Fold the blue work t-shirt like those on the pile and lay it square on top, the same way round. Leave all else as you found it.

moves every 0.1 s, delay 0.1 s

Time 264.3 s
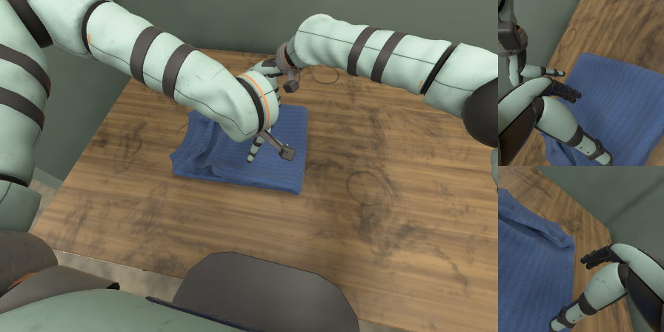C562 R506607356495600501419496558081t513489603i518589604m503589605e574552288 L503603317485599495461489409081t512511603i517413605m503410605e432532318 E514552

R500503498500499497500 L502503501503485497500
R500503498500499498500 L502503500503486496500
R500505498 L501503500503486497500
R500506498 L501503500503487497500
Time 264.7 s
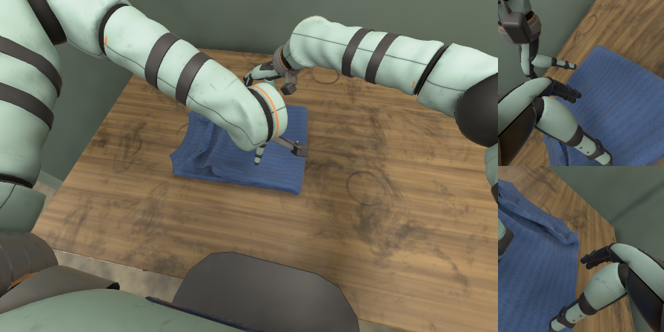C562 R506609356500600500417500556081t513489603i518589604m503589605e571552288 L503606318492600496485495401081t512511603i517413605m503410605e439532319 E514552

R500506499 L500503499502488497500
R500506499 L500503499502488497500
R501506498 L500503499502489497500
R501506498 L500504499502490498500
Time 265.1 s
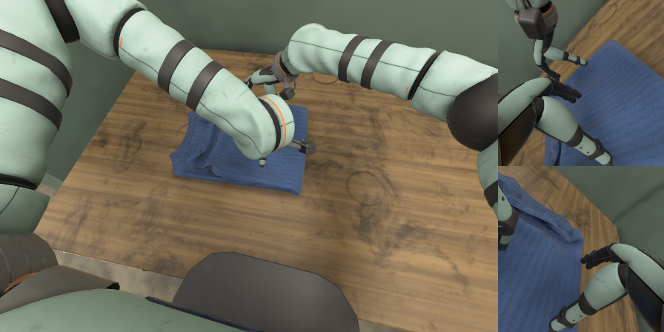C562 R506613356500600500417500556081t513489603i518589604m503589605e571554288 L504607318497600498502498400081t512511603i517413605m503410605e442531319 E514552

R500506499 L500505499502493499500
R500505499 L500507498501496499500
R500504498 L500512498500498499500
R500503498 L500516499
